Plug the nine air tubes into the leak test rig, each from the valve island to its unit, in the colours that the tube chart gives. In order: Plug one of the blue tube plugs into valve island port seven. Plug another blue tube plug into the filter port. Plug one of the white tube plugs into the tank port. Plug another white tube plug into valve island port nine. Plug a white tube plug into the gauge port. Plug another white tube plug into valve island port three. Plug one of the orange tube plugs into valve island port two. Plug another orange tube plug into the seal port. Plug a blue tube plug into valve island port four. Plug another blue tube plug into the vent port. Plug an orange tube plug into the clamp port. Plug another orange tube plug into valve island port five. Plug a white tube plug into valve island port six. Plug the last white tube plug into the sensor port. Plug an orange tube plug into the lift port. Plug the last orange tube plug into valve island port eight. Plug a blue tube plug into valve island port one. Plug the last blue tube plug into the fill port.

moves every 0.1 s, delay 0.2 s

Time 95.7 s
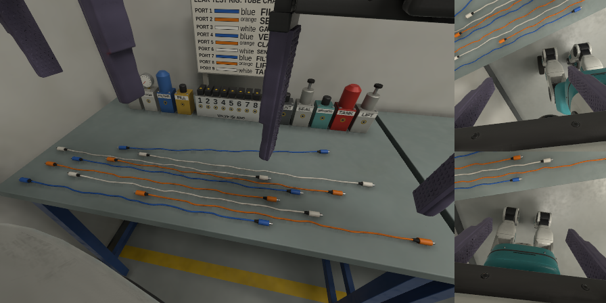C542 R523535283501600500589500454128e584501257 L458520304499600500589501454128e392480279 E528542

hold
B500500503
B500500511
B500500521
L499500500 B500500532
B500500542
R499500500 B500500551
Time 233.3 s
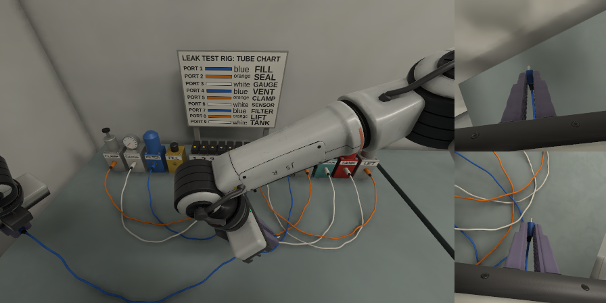C538 R519602312550584521535502406011e555517300 L375602317451584522542501591011e361534245 E500538

R472491544502483500500 L518490544501515500500
R473493541502483501500 L517493540500515500500
R473495537502483502500 L515495534500516500500
R472497534502483502500 L515498529501516500500
R470500530502482502500 L514500526501516499500
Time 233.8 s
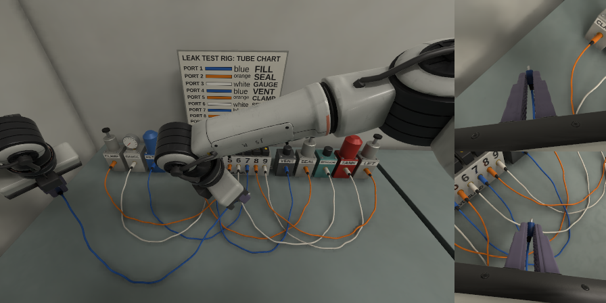C538 R504597336540584537562505422011e548517299 L384597340459585535567502574011e366530258 E500538

R468504528502482503500 L514500525501517499500
R467507526502482504500 L514501523501517500500e503497505
R467509524502482504500 L515502521500516500500
R467510523502482503500 L515502520500516500500
R467510522501482503500 L514502518500516500500
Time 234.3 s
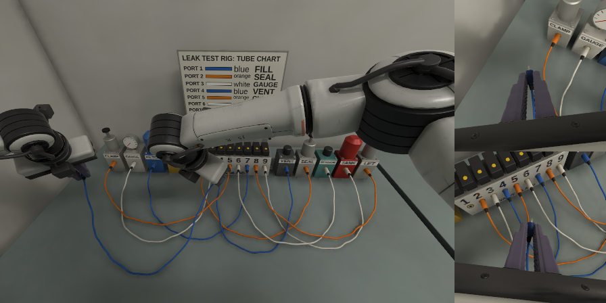C538 R487599351522584550584510446011e542520300 L392598354472584546586501550011e368530262 E500538

R468511521501482503500 L514502517501516500500
R471512521502482504500 L515503517501516500500
R475514519502482504500 L515503515500516500500
R479514518501484503500 L514503513500515500500
R485513517501486503500 L513503510500513499500
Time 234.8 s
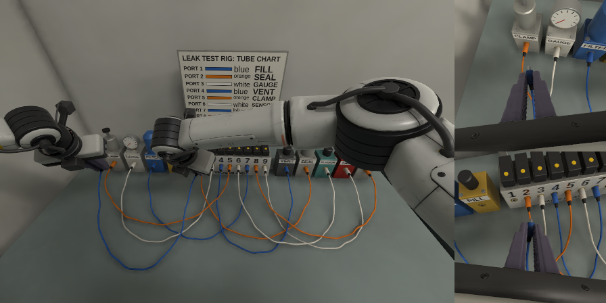C538 R472604363501583556596515476011e539527300 L401599364487584552598501522011e370530265 E500538

R490513517501487503500 L512504507500511499500
R496514517501491502500 L512505506500510500500
R500515515500496501500 L511505505500508500500
R500514513 L509504504500507500500
R500513511 L507503502500506500500
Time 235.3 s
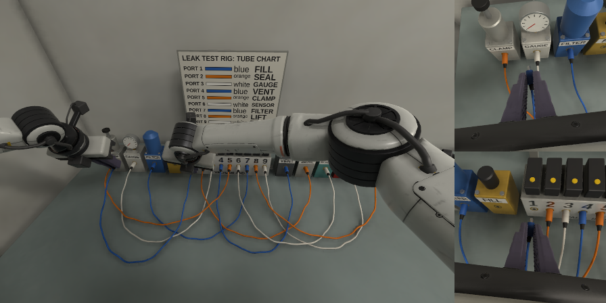C538 R467612373487582555598519495011e540535301 L407602368499584554600501501011e371531267 E500538

R500508506
hold
R500500500
hold
R500501500500499500500
R500501501
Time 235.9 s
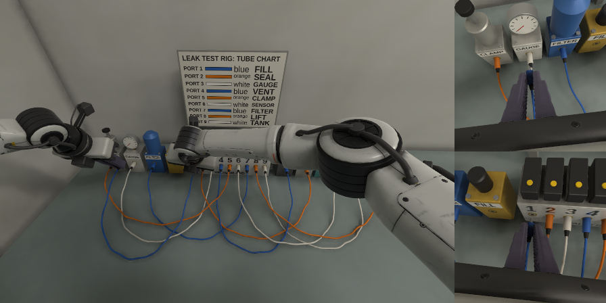C538 R467615376487582555598519495011e538538300 L409603369502584554600501496011e371532267 E500538

R501501503
R500501504
R500501505
R500500506
R500499506
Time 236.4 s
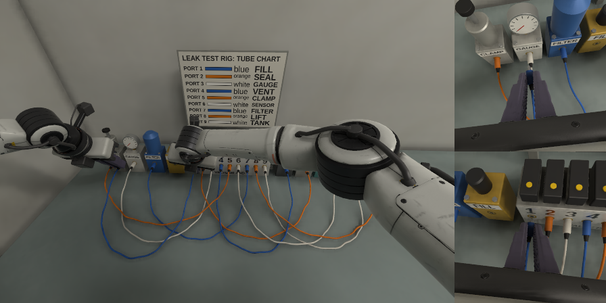C538 R467616377487582555598519496011e537539300 L409603369501584554600501496011e371532267 E500538

R501500507
R501500508
R502499509
R502499509
hold
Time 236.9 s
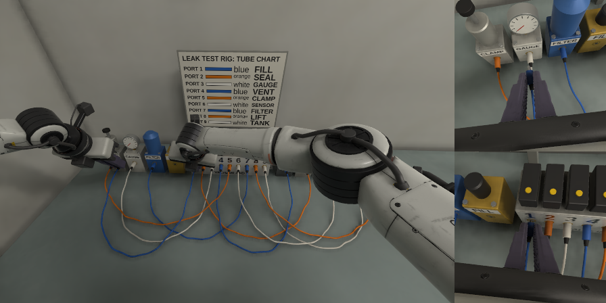C538 R467616379487583554598519496011e535540300 L409602369501584554600501496011e371532268 E500538

hold
hold
R501499506
R501498506
R500498506
R500498507
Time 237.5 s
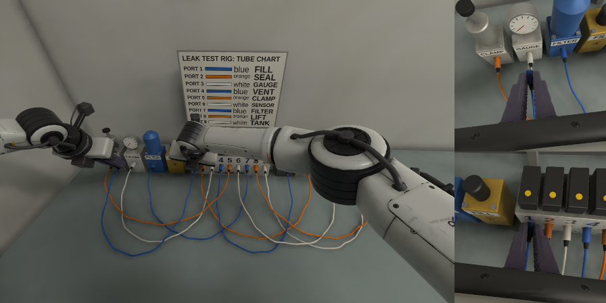C538 R467616380487583554598519496011e535541300 L409602369501584554600501496011e371532267 E500538

hold
hold
R500498504
R500498502
R500498500
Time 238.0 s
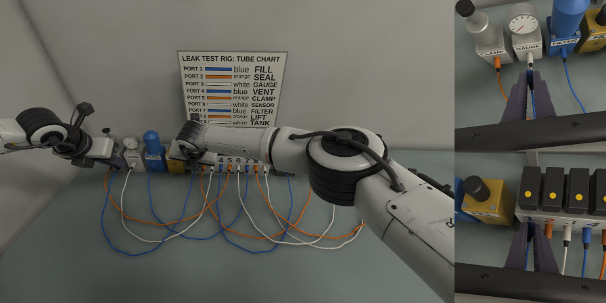C538 R467616380487583554598518495011e535541300 L409602369501584554600501496011e371532267 E500538

R500498498
hold
hold
R500498498500500500514
R500498497500500500508
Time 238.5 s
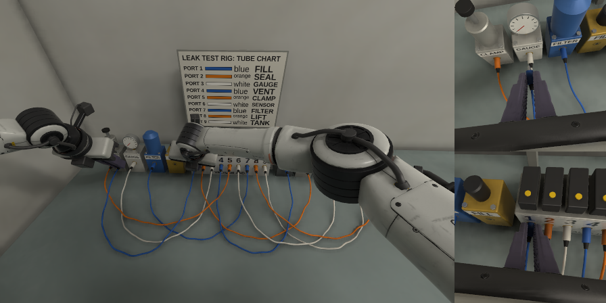C538 R467616380487582555598519496011e536540300 L409603369501585553600501496011e371532267 E500538

hold
hold
R500500500
R500501501
hold
hold
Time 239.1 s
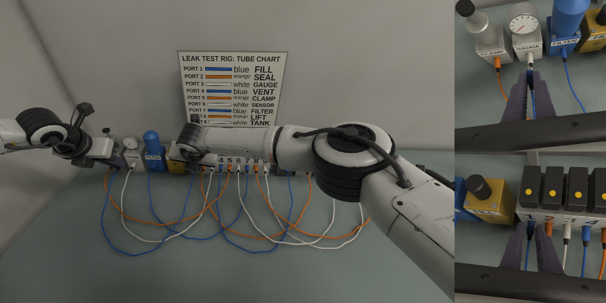C538 R467616379487582555598519496019e536540300 L409603369501584554600501496011e371532267 E500538

R501494496
R501487492
R502482489
R504480487
R508479487499500499500
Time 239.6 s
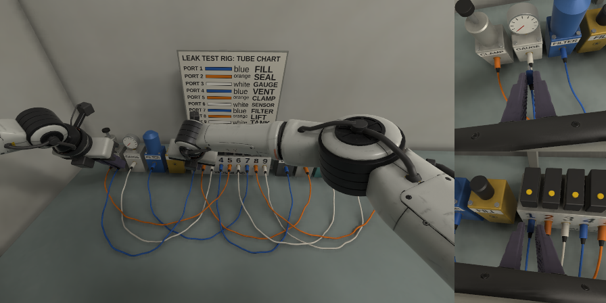C538 R468611376486582556598519496019e539536301 L409603369501584554600501496011e371532267 E500538

R512480487498500498540
R521481487497500497540
R531481488496500497540
R541483487496500497540
R548485487496499496528
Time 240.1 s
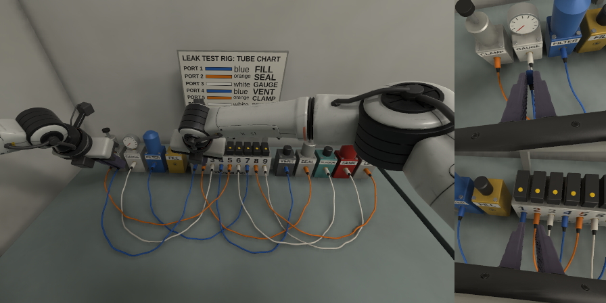C538 R477600369489584553599515495032e551525302 L409603369502584554600501496011e371532267 E500538

R550487489495499496500e541483494
R549489492495500497500
R547491495496500497500 L500500500
R546491497497500497500
R546490498497500497500
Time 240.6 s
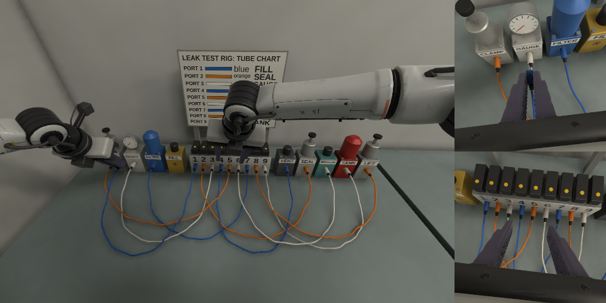C538 R503592364494588547599510496060e573517298 L409602369502584554600501496011e371532267 E500538

R546490498497500497500 L502500500
R546492498498500498500 L510500500
R546494498498500498500 L521499499
R547494499497500498500e528496484 L533500499e511495514
R546494500497500498500 L540502499
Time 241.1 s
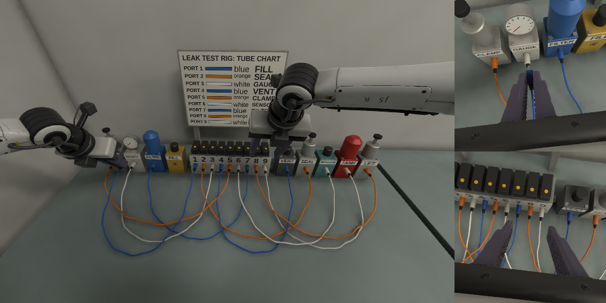C538 R528588363497590544600505496060e592515291 L414602369501584553600501496011e372532269 E500538

R545495501498501498500 L542502501
R544496501498501498500 L541503502
R541497501498500498500 L542506504
R537499501 L543512506
R532499501499500498500 L535518510
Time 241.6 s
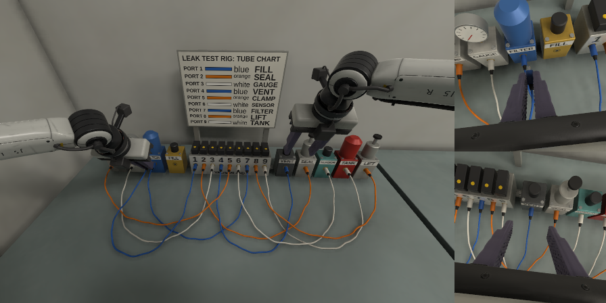C538 R553585363500592540600502496060e605516282 L436604369501585553600501496011e382531281 E500538

R529498501 L524522514e523507518
R523498502499500499500e507499493 L512521515
R517499501 L503515514
R509499501 L500509508
L500504502
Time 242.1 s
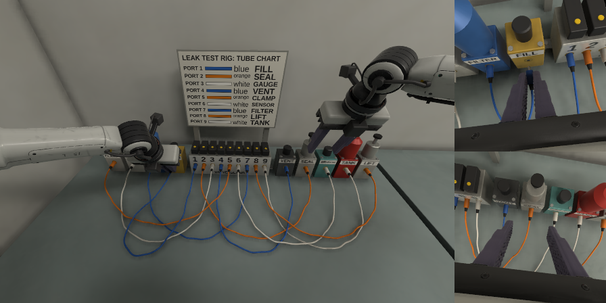C538 R567585363501592538600500496060e610517277 L447614376501585553600501496011e394535290 E500538

hold
hold
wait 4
L500500502
L501500504
L502501505
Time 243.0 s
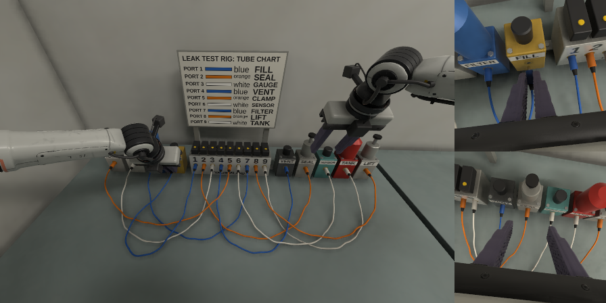C538 R568585364501592538600500496060e611517277 L447615377501584554600501496011e394535290 E500538

L502501506
L501501507
L501501508
L501500509
L501499510
